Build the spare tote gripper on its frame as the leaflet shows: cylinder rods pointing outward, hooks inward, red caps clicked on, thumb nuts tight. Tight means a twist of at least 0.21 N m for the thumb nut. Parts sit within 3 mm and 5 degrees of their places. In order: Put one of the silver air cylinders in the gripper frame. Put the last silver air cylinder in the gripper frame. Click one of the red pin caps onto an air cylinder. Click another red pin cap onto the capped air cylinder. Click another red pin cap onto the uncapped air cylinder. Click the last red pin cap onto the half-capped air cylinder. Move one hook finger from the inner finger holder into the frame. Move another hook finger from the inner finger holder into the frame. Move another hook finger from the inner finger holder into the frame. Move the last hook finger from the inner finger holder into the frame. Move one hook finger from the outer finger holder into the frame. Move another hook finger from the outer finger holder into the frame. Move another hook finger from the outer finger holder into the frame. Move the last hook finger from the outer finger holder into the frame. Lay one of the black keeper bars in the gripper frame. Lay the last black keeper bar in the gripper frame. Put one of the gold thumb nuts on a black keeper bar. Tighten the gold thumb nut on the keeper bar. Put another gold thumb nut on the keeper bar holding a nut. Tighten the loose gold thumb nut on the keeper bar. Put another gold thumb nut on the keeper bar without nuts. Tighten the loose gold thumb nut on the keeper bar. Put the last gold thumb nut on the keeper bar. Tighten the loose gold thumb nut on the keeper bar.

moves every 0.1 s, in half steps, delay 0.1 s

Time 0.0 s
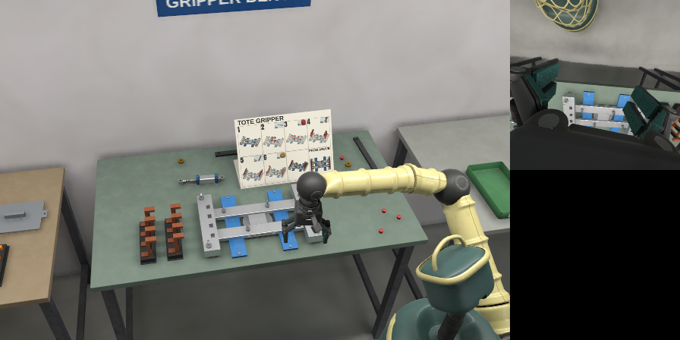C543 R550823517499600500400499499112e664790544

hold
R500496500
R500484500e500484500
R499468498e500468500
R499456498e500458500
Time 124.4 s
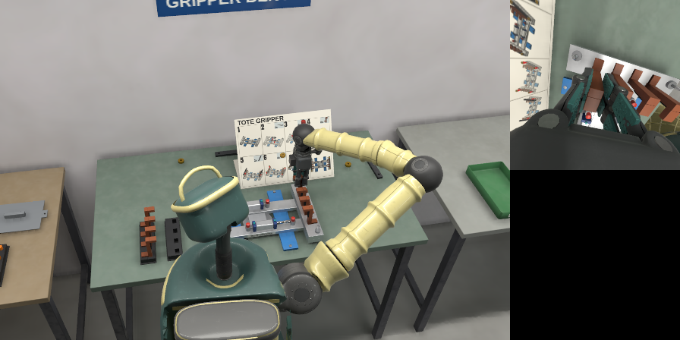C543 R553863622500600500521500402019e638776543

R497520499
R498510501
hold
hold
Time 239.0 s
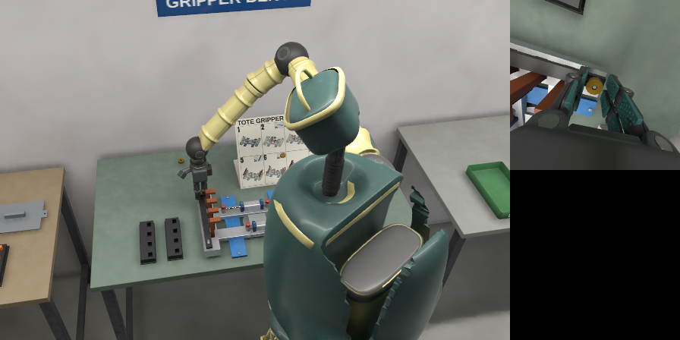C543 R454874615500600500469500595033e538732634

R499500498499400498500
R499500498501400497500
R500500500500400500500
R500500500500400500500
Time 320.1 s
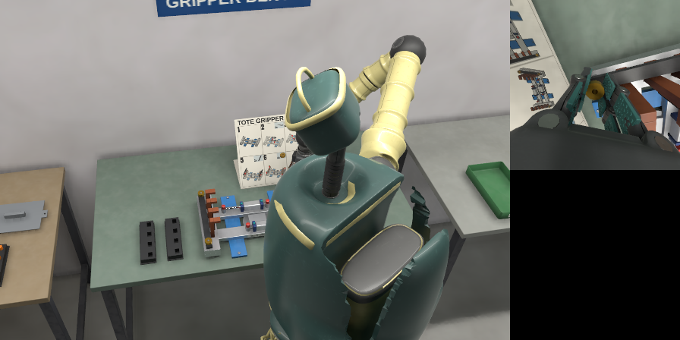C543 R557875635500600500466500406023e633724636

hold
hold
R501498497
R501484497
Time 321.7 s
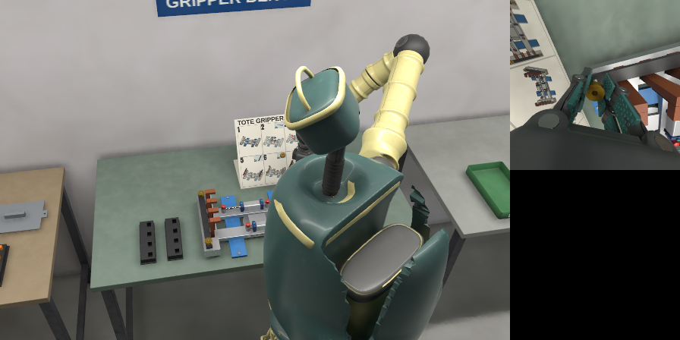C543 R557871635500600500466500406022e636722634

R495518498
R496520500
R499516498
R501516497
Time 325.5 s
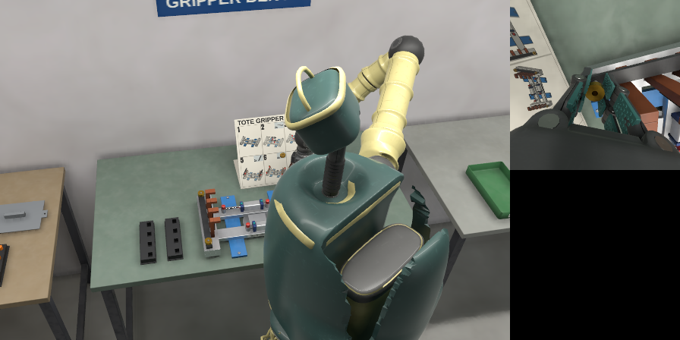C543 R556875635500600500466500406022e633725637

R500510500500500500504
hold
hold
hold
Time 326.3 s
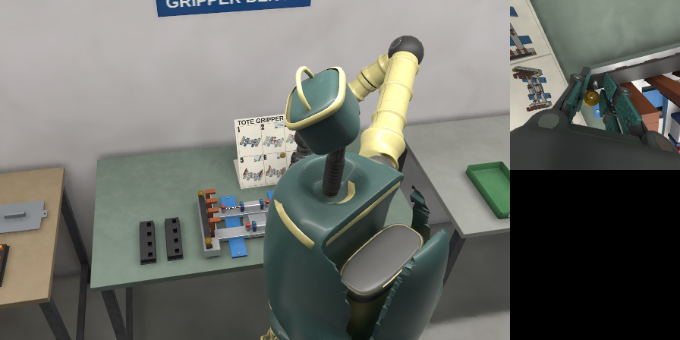C543 R556875635500600500466500406025e632725637

hold
hold
hold
hold
R500508500500500500504
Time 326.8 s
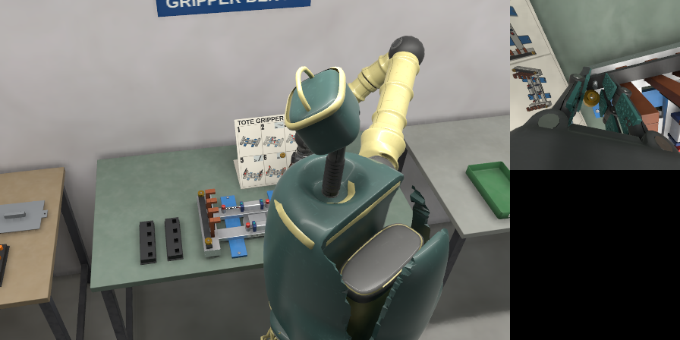C543 R556875635500600500466500406025e633725637

hold
hold
hold
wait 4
R500492500
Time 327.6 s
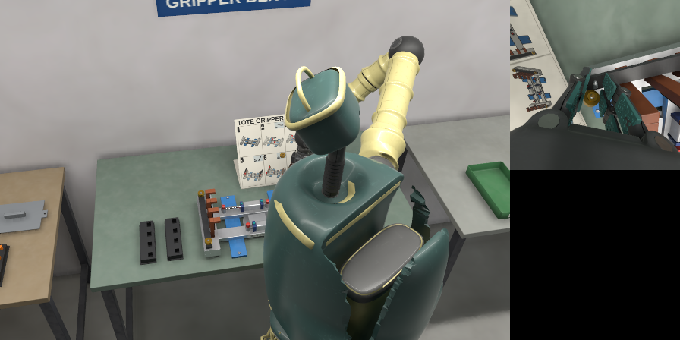C543 R556875635500600500466500406025e633725637

R500474500
R500460500
R501454497e522478483
R499458496e520480484
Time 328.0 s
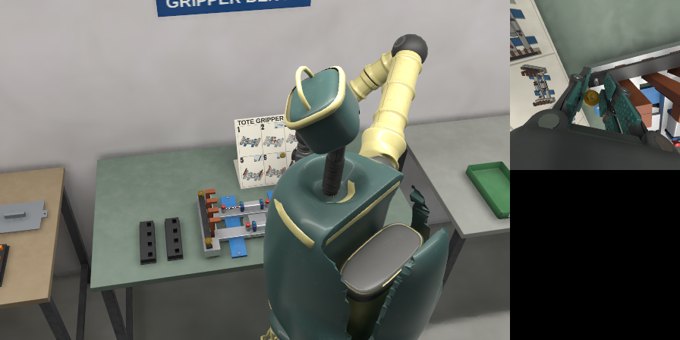C543 R556871636499600500466500406025e635722635

R499470498e511484489
R498484501e504490494
R498494501e499496498
hold
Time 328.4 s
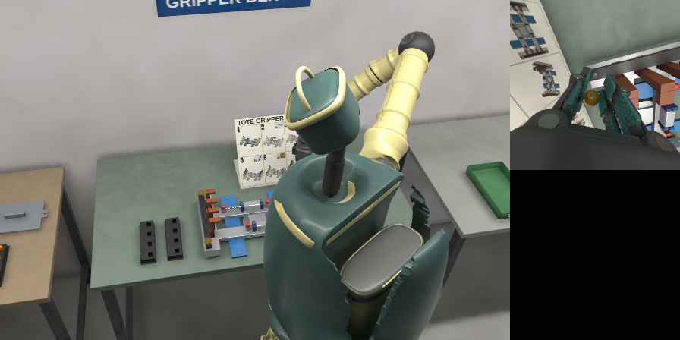C543 R556864635500600500466500406025e639718632

hold
hold
R499476498
R499454498
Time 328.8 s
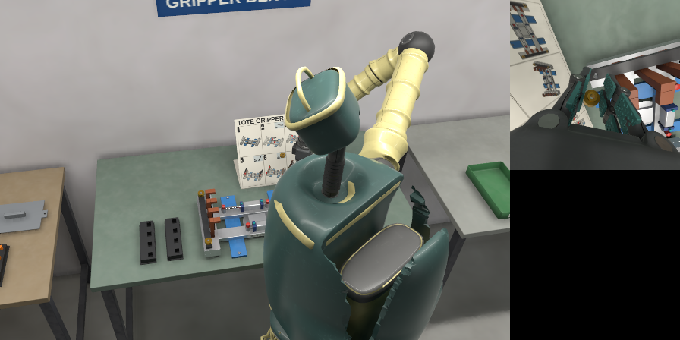C543 R556864635500600500466500406025e639718632

R501450497502502499500
R499460498e514482486
R497480499499500498500
R500496500
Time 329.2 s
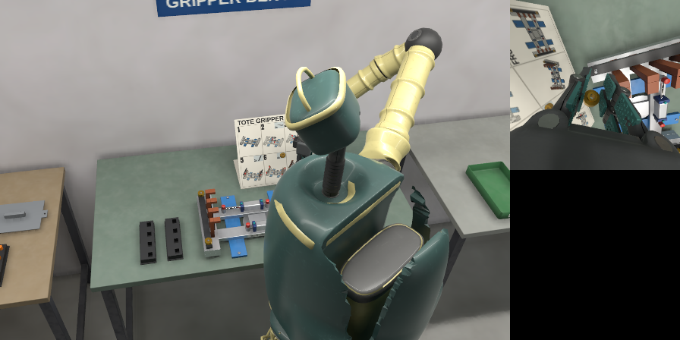C543 R556854635499600501466500406025e643713628

hold
hold
hold
B492500500
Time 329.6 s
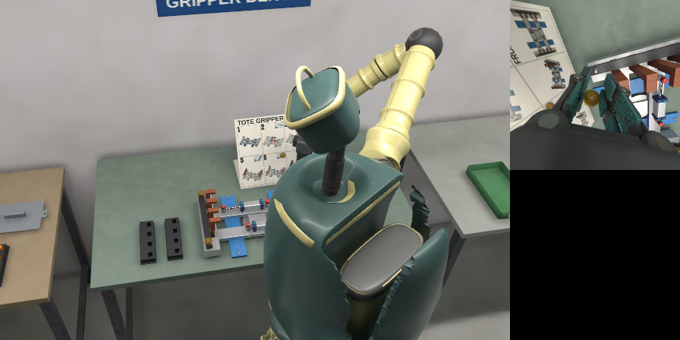C543 R556854635500600500466500406025e643713628

B479500500
B466500501
B456500501
B447500501
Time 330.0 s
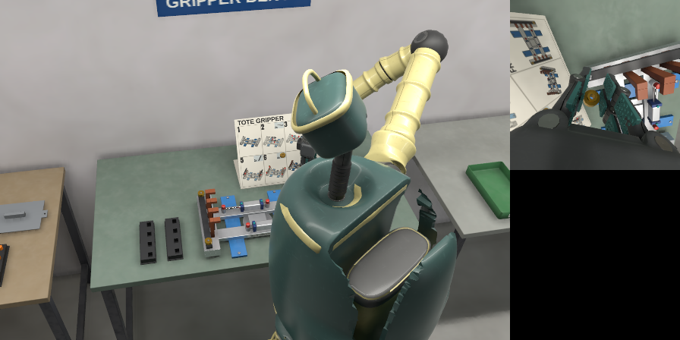C543 R562854630501600500466500406025e649713622

B442500501
B442500500
B446500500
B452500500
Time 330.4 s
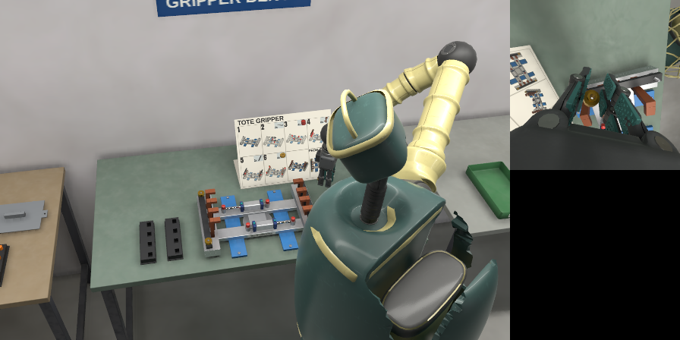C543 R579854612500600500466500406025e666713605

R496500501 B462500500
B476500500
hold
hold
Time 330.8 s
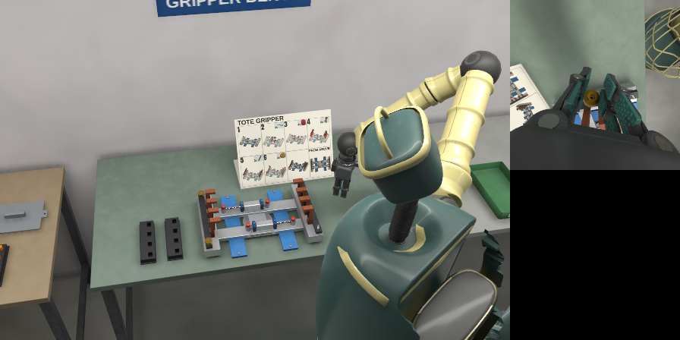C543 R591853600500600500466500406025e677713593

hold
hold
hold
hold
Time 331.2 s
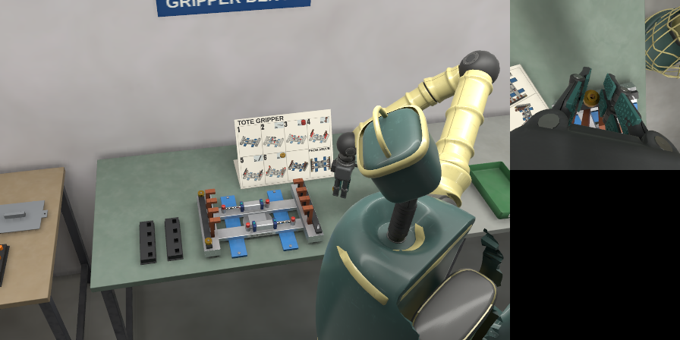C543 R591854600500600500466500406025e677713593

hold
hold
hold
hold
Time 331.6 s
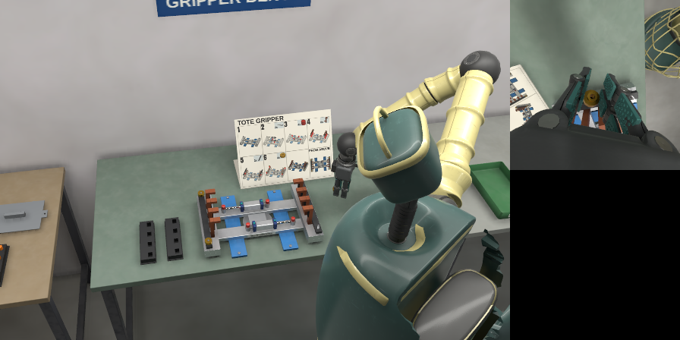C543 R591854600500600500466500406025e677713593

R516518515501500504500
R534538534503500507500
R546550549504500511500
R551554551505500513500
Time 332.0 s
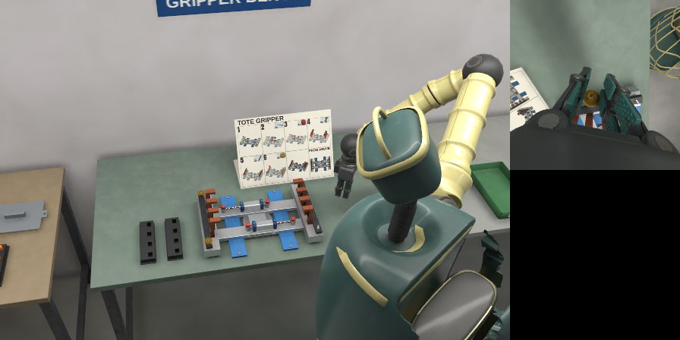C543 R594858604497600501466500406025e682717592

R550556549507500514500e517510494
R545556547508500516500e470476507
R537560542507500514500e455478517
R530562534507500512500e481516518
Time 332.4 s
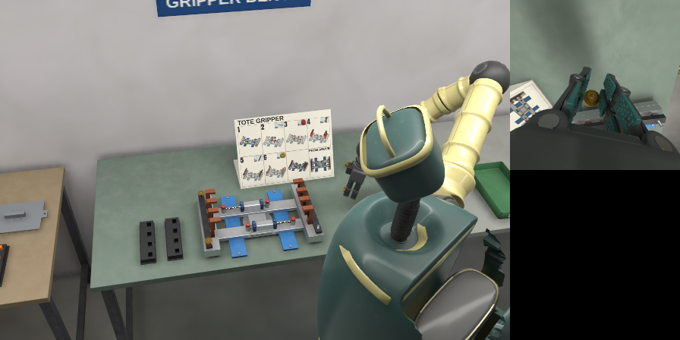C543 R605871615486599504466499406025e685719592

R520560520506500511500e499540515
R514556510505500509500e488536519
R507548506e472524521
R500540504501500502500e471518519
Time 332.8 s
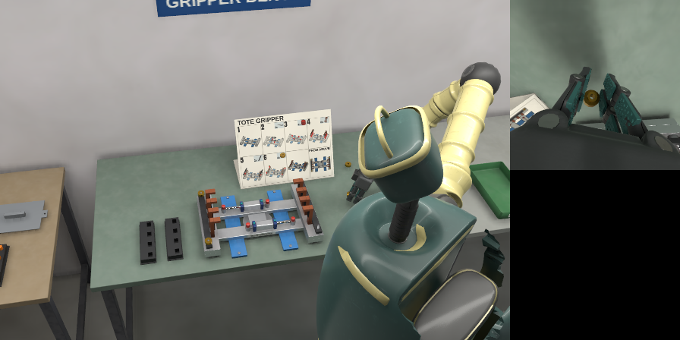C543 R611885621478597508466500406025e681725596

R500528500e480512514
R499514498e488506509
R499504496e491502503
Re496500501
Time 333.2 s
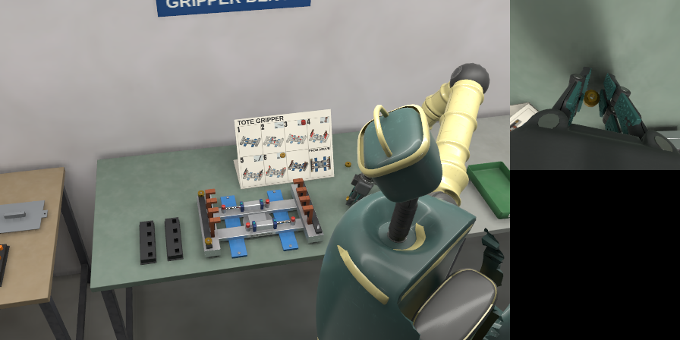C543 R611891622477597508466500406025e675727599

Re500500500
Re502502499
Re500500500
R500498500e500500500
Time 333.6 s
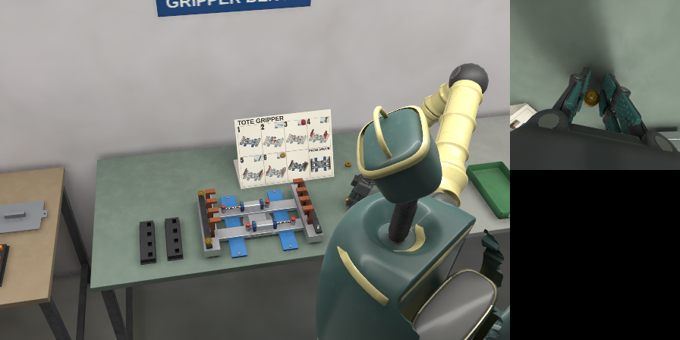C543 R611892621478597509466500406025e675728599

hold
hold
R497500499
R499502498500500500514e487496505
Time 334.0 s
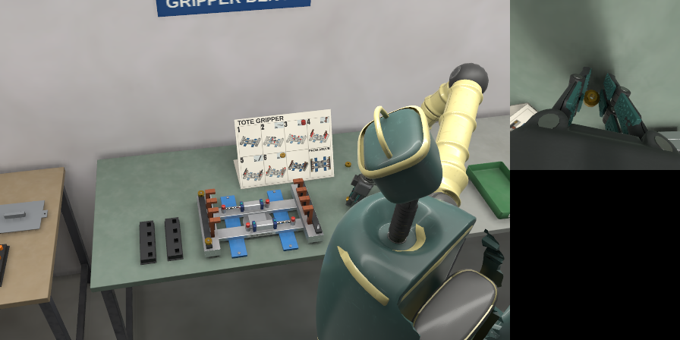C543 R611892621477597508466500406025e675727599

R499502498500500500512e487496505
R499502498e496500501
Re502502499
hold
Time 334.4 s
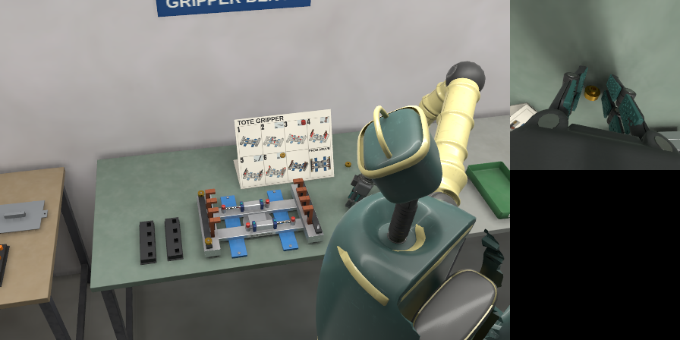C543 R611892621478597508466500406037e672726600

hold
hold
hold
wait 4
R499490498
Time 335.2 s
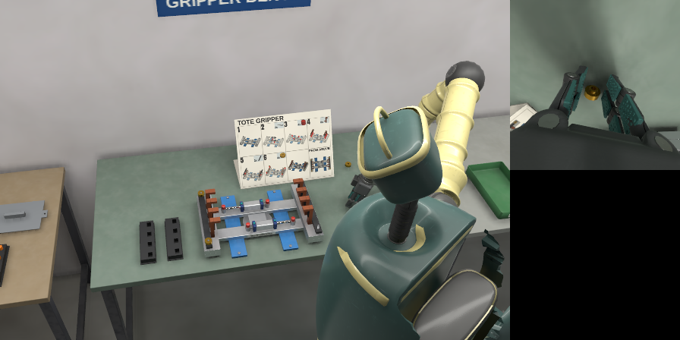C543 R611892621477597508466500406037e672726600

R499478498e470464500
R498474501499498496500e426446508
R496476500497498491500e388440514
R493478498496500489500e358440514
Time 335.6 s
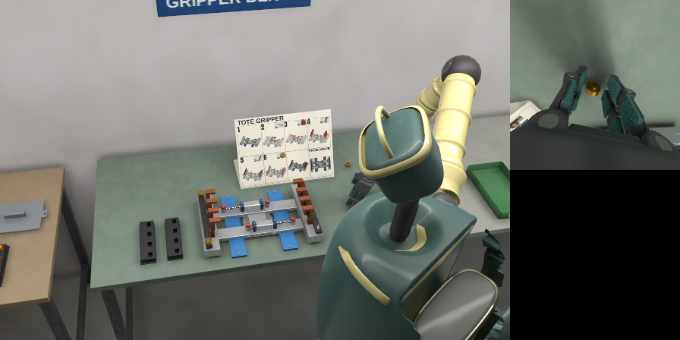C543 R611888621478597508466500406037e664720601

R493480498498500488500e335444510
R492486501498500490500e322460504
R489490500497500491500e313476497
R485492506497500493500e302486489
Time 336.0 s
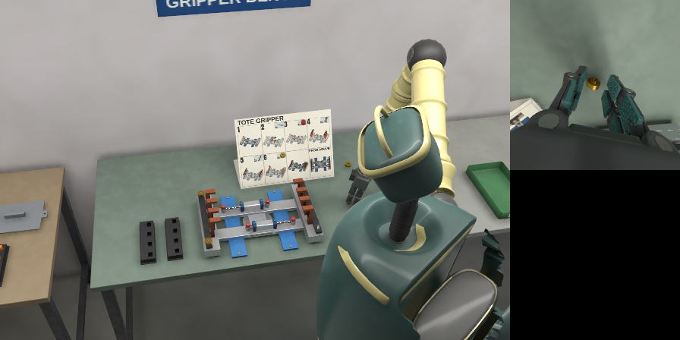C543 R610885621486599505466500406037e635709603

R483494506497500493500e334496483
R486494503497500491500e378504482
R487494500497500491463e392506478
R474496503496500489500e372516471
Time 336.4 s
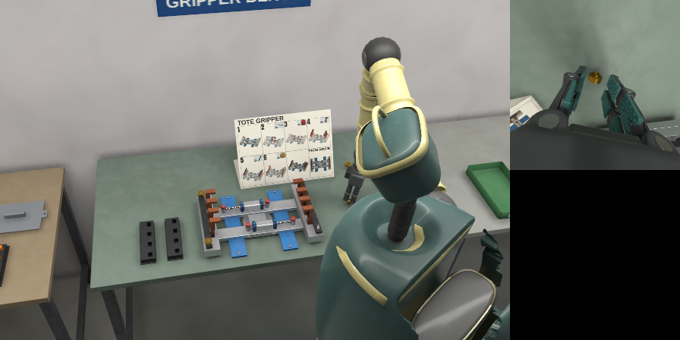C543 R607883623492600503466500406037e600707600

R457500510495500487500e358526461
R451506512e387530467
R460514508500500496500e438526483
R481518505
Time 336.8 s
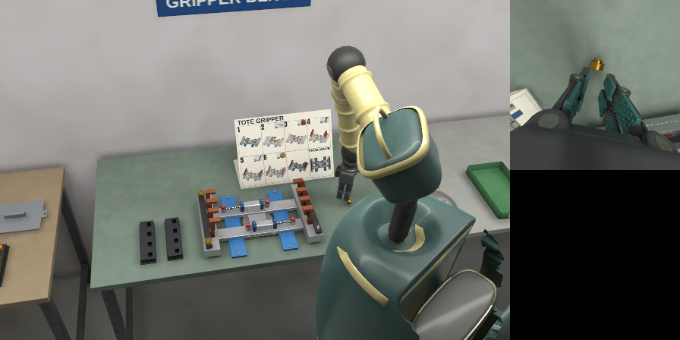C543 R600884624499600500466499406013e573712593

R494520502
R496516501
R498512501
R506506498
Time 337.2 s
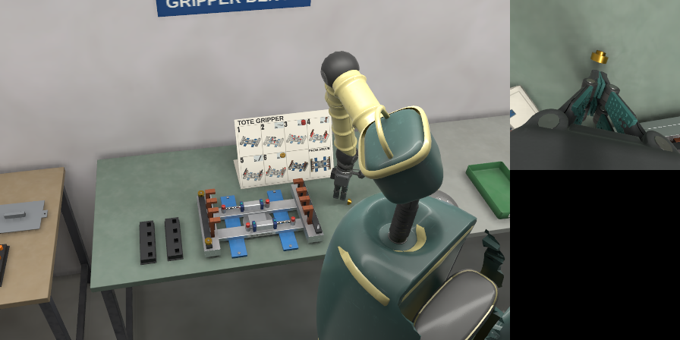C543 R597888625500600500466500406000e571716593

R515500494
R519498493
R518498496
R515500494
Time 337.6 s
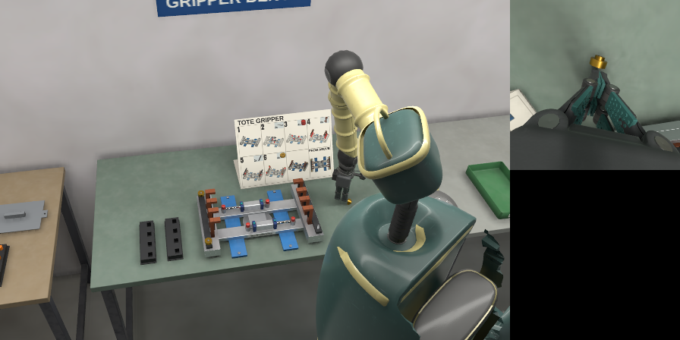C543 R599889624500600500466500406000e575716595

R515498494e510500505
R513492495e504494500
R509484497500502500540e503488497
R517478494500514500540
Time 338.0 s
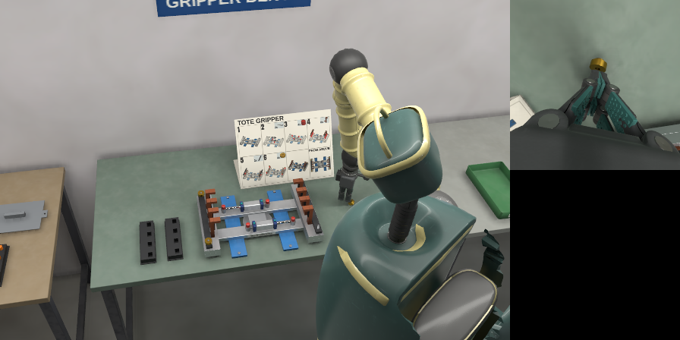C543 R602888624500600500466500406000e578715596

R527476492500528500540
R531482491500538500520
R530490489500542500500e499498498
R521496492500536500500
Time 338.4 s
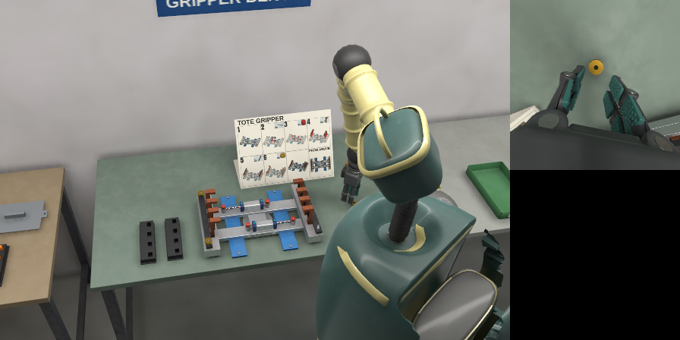C543 R608884622500600500449500414044e580711595

R509500497500524500500
R506500498500512500500
hold
hold
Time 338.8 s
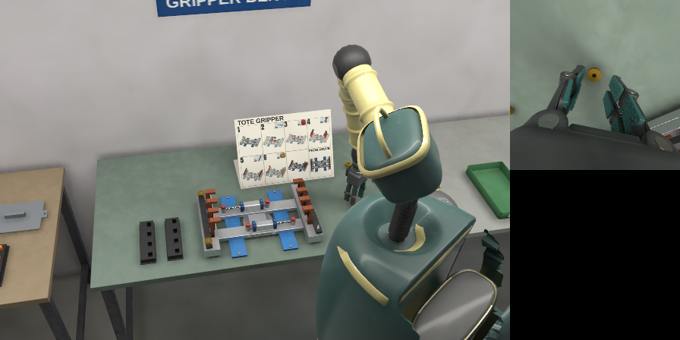C543 R611883621500600500433500426044e580711595

hold
hold
hold
hold
